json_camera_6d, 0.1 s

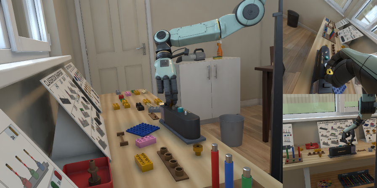R 118 20 871, 10 97 21, -13 22 -97, 16, tips 19 39 148, 32 73 150, 8 76 149, -13 52 67. Base. Camera 325, -9 -97 -21
{"arm": {"position": [0.118, 0.020, 0.871], "rotation": [0.987, -0.067, -0.147, -0.128, 0.221, -0.967], "gripper": 0.016, "thumb": [0.019, 0.039, 0.148], "index": [0.032, 0.073, 0.150], "middle": [0.008, 0.076, 0.149], "ring": [-0.013, 0.052, 0.067]}, "base": [0.000, 0.000, 0.000]}

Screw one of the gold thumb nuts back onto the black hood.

{"arm": {"position": [0.118, 0.019, 0.871], "rotation": [0.925, -0.007, -0.380, -0.368, 0.232, -0.900], "gripper": 0.002, "thumb": [0.025, 0.073, 0.133], "index": [0.028, 0.055, 0.143], "middle": [0.007, 0.059, 0.142], "ring": [-0.013, 0.052, 0.067]}, "base": [0.000, 0.000, 0.000]}
